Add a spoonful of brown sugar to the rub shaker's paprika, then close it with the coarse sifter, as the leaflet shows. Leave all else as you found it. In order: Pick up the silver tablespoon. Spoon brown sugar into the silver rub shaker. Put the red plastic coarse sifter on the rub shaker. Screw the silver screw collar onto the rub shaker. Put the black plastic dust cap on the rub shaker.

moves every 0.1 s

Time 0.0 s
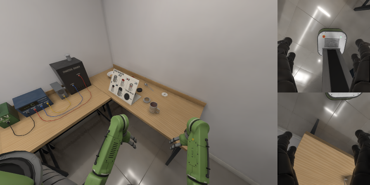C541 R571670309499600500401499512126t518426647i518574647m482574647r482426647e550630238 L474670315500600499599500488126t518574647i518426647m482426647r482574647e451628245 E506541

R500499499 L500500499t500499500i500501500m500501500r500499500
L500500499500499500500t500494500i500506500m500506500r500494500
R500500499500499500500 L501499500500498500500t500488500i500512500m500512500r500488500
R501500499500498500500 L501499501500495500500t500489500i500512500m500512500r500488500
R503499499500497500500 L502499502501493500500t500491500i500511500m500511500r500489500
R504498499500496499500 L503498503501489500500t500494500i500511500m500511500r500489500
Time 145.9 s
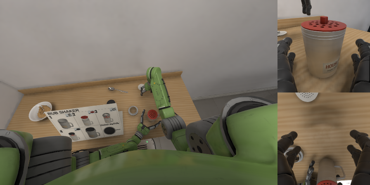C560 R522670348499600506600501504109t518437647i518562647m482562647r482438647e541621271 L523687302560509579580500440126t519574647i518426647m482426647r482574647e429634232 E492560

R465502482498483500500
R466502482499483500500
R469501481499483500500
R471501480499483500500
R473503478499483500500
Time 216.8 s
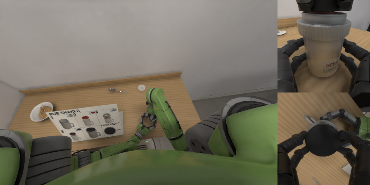C560 R524667303507600494439500421062t519460646i518537646m482536646r482460646e553618238 L523690302561510579579500439068t519541646i518457646m482457646r482541646e430636232 E492560

Ri501474494m501475494r501526494
R499501499i501474494m501475494r501526494
Ri501474494m501475494r501526494
Ri501474494m501475494r501526494
Ri501474494m501475494r501526494
Ri501474494m501475494r501526494
R500500500i501474494m501475494r502526494
R500501500i502474494m502475494r502526494
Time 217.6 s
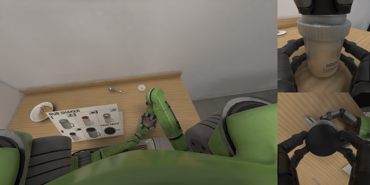C560 R524668303507600494439500421062t519460646i518537646m482536646r482460646e553618238 L523690302561510579579500439068t519541646i518457646m482457646r482541646e430636232 E492560

R500502499i502474494m502475494r502526494
R500502499i502474494m502475494r502526495
R500503499i502474494m502475494r502526495
R500503500i502474494m502475494r502526494
R500503500i502474494m502475494r502526494
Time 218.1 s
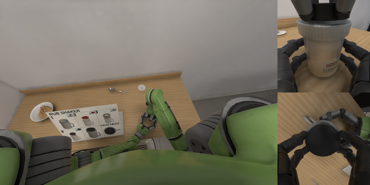C560 R524669302507600494439500421062t519460646i518537646m482536646r482460646e553619238 L523690302561510579579500439068t519541646i518457646m482457646r482541646e430636232 E492560

R500503500i502474494m502475494r502526494
R500503499i502474494m502475494r502526494
R500502499i502474494m502475494r502526495
Ri502474494m502475494r502526495
R500501499i502474494m502475494r502526495
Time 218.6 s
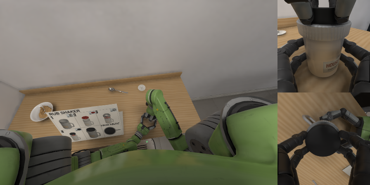C560 R524670302506600495439500421062t519460646i518537646m482536646r482460646e553620237 L523690302561510579579500439068t519541646i518457646m482457646r482541646e430636232 E492560

Ri502474494m502475494r502526494
Ri502474494m502475494r502526494
Ri502474494m502475494r502526494
Ri502474494m502475494r502526495
R500501500i502474494m502475494r502526495
R500502500i502474494m502475494r502526495
R500503499i502474494m502475494r502526495
Ri502474494m502475494r502526495
R500503499i502474494m502475495r502526495
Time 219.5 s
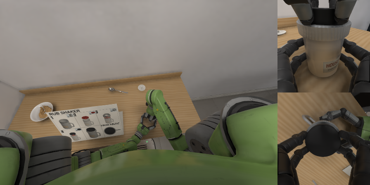C560 R524671302506600495439500421062t519460646i518537646m482536646r482460646e553620237 L523690302561510579579500439068t519541646i518457646m482457646r482541646e430636232 E492560

Ri502474494m502476495r502526495
Ri502474494m502476495r502526495
Ri502474494m502475494r502526495
Ri502474494m502475494r502526495
Ri502474494m502476495r502526495
Ri502474494m502476495r502526495
R500502499i502474494m502476495r502526495
R500501499i502474494m502476495r502526495
R500500499i502474494m502476495r502526495
Ri502474494m502476495r502526495
R500500499i502474494m502476495r502526495
R500499499i502474494m502476495r502526495
R500498500i502474494m502476494r502526495
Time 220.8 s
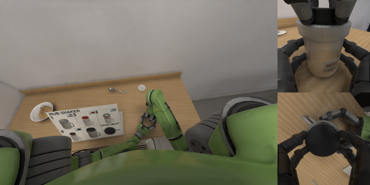C560 R524670302506600495439500421062t519460646i518537646m482536646r482460646e553620237 L523690302561510579579500439068t519541646i518457646m482457646r482541646e430636232 E492560

Ri502474494m502475494r502526495
Ri502474494m502475494r502526495
Ri502474494m502475494r502526495
Ri502474494m502475494r502526495
Ri502474494m502475494r502526495
Rt499526494i502463488m502464489r502538489
R500501499t499529493i502459486m502460487r502542487
Rt499529492i502458485m502460486r502542486
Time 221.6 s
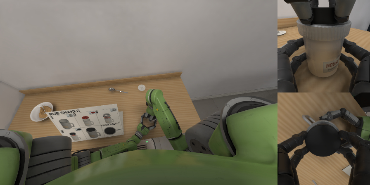C560 R524670302507600494439500421061t519460646i518537646m482536646r482461646e553620238 L523690302561510579579500439068t519541646i518457646m482457646r482541646e430636232 E492560

R500502499i502458485m502460486r502542486
R500503499i502459485m502460485r502542486
R501503499i502459486m502460486r502542487
R501503500i502459486m502460486r502542487
Ri502459486m502460486r502542487
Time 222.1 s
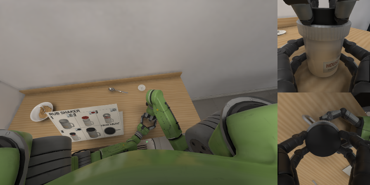C560 R524671302506600495439499421060t519461646i518537646m482536646r482461646e553620237 L523690302561510579579500439068t519541646i518457646m482457646r482541646e430636233 E492560

R500504499i502459486m502460486r502541487
R501505499i502459486m502460486r502542487
R501506500i502459486m502460486r502542487
R501507500i502459486m502460486r502541487
Ri502459486m502460486r502541487
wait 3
R501506499
R501504499
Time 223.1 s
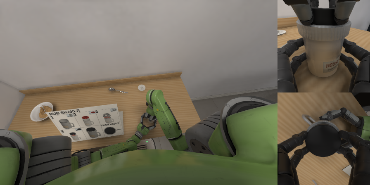C560 R524671303506600495439499421060t519461646i518537646m482536646r482461646e553620238 L523690302561510579579500439068t519541646i518457646m482457646r482541646e430636233 E492560

R501503499
R500502499
R500501499
R500500499
R501499499
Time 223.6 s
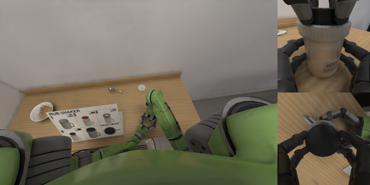C560 R524671302506600495439500421060t519461646i518537646m482536646r482461646e553620237 L523690302561510579579500439068t519541646i518457646m482457646r482541646e430636232 E492560

R500499499
R500498500
R500498500
R500498500
hold
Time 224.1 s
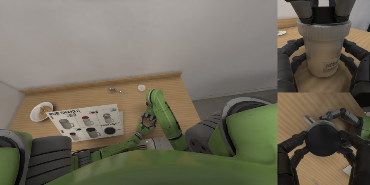C560 R524670302506600494439500421060t519461646i518537646m482536646r482461646e553620238 L523690302561510579579500439068t519541646i518457646m482457646r482541646e430636232 E492560

hold
hold
R500501499
R500503499
R500503500
R500502500
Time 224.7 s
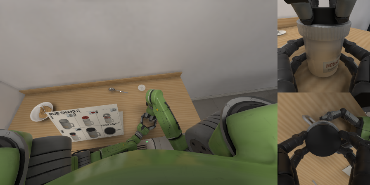C560 R524671302507600494439500421060t519461646i518537646m482536646r482461646e553620238 L523690302561510579579500439068t519541646i518457646m482457646r482541646e430636232 E492560

R500502500500503500500
R500501500500508500500
R500501500500513500500
R500501500500516500500
R500501500500518499500
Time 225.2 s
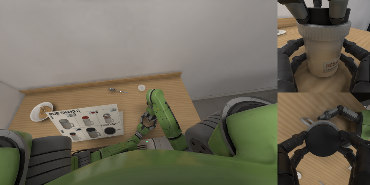C560 R524671303505600494428499431060t519461646i518537646m482536646r482461646e553621238 L523690302561510579579500439068t519541646i518457646m482457646r482541646e430636232 E492560

R500501499500519499500
R500501499500519500500
R501501499500519500500
R501501500500519499500
R500501499499519499500
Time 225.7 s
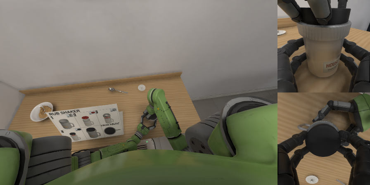C560 R524671303503600493409500458060t519461646i518537646m482536646r482461646e552623238 L523690302561510579579500439068t519541646i518457646m482457646r482541646e430636232 E492560

R500501499499519500500
R501501500500519500500
R501501500500515500500
R500501499499511500500
R500501499499506499500
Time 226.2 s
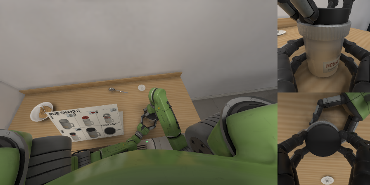C560 R524671303500600492401499484060t519461646i518537646m482536646r482461646e552625238 L523690302561510579579500439068t519541646i518457646m482457646r482541646e430636232 E492560

hold
hold
R500501499500504500500
R500501499500508500500
R500501499500513500500
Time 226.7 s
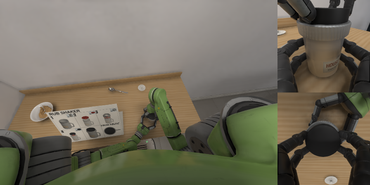C560 R524671303500600492401500489060t519461646i518537646m482536646r482461646e552625238 L523690302561510579579500439068t519541646i518457646m482457646r482541646e430636232 E492560

R500501499499517500500
R500501499499520500500
R500501499499520500500
R500501499500520500500
R500501499500520500500e500500498
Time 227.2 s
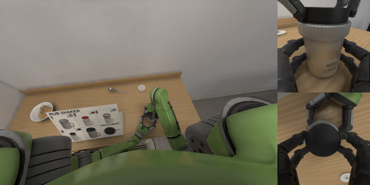C560 R524671303498600492402499520060t519461646i518537646m482536646r482461646e551628238 L523690302561510579579500439068t519541646i518457646m482457646r482541646e430636232 E492560

R500501499499521500500
R500501499499521500500
R500501499500520500500
R500501499500520500500e500501497
R500501499499520500500
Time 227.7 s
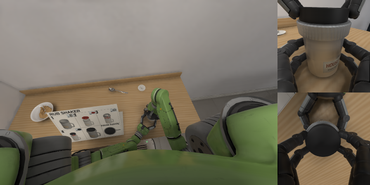C560 R524671304496600494415499552060t519461646i518537646m482536646r482461646e551629237 L523691302561510579579500439068t519541646i518457646m482457646r482541646e430636232 E492560

R500501499499520500500
R500501499500516501500
R500501499500511501500
hold
R499501499499502500500
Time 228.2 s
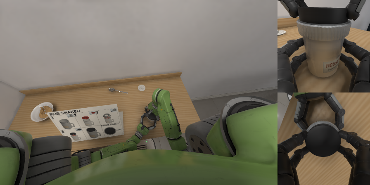C560 R525672304494600495432499573060t519461646i518537646m482536646r482461646e551630236 L523691302561510579579500439068t519541646i518457646m482457646r482541646e430636232 E492560

hold
hold
Rt499522495i500468491m500469491r500532492 Lt500474495i499540489m499539489r499462490
Rt500507499i500489499m500489499r500511499 Lt500491500i500514499m500514499r500486499
Rt500499500i500501500m500500501r500500501 Lt500501500i500499500m500499500r500500501
Rt500499500i500501500m500501500r500499500 Lt500501500i500499500m500499500r500501500
